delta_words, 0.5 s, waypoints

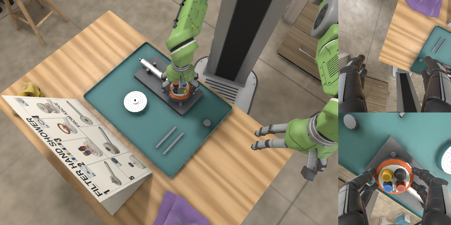R 30 822 440, 0 100 0, -100 0 -2, 76, tips 19 -47 147, 18 45 147, -18 45 147, -18 -46 146. L 280 593 144, 0 100 0, -93 0 37, 126, tips 18 74 147, 18 -74 147, -18 -74 147, -18 74 147. Base. Camera 887, -1 92 38, 100 1 0

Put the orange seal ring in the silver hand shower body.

R down 1 tipaway 0 open 13t500491500i500509500m500510500r500492500 L right 0 B500500500
